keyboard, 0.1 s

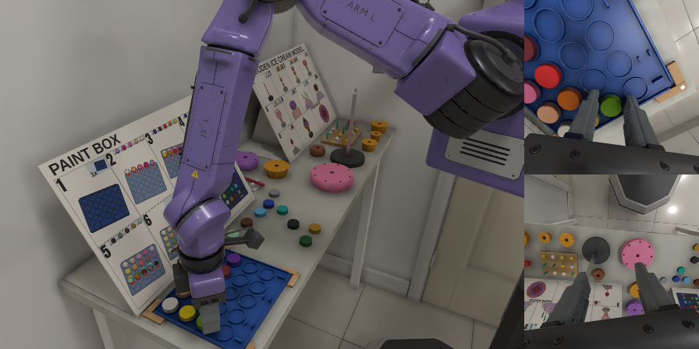R 290 246 969, 0 100 0, -23 0 -97, 60. L -92 530 443, 0 100 0, 29 0 -96, 34. Base. Camera 1335, 0 50 87, 100 0 0

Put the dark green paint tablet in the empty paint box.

L> d5 r6 w5
